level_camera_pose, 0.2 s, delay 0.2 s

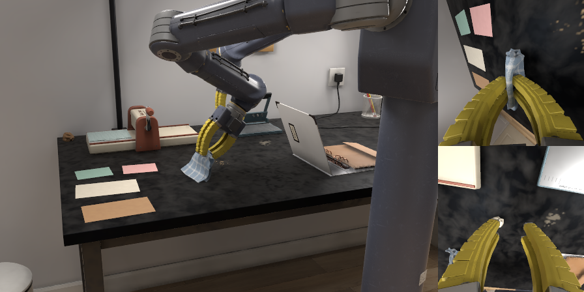R 43 391 1562, 0 100 -1, 93 0 38, 45. L -45 432 1271, -58 77 -27, 69 64 34, 3. Camera 1256, 0 30 95, 100 0 0
R511598640500600499593500538045 L489608568442577473569564534003

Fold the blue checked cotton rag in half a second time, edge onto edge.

R510598642500600500593500538044 L477600562430563466557577528004
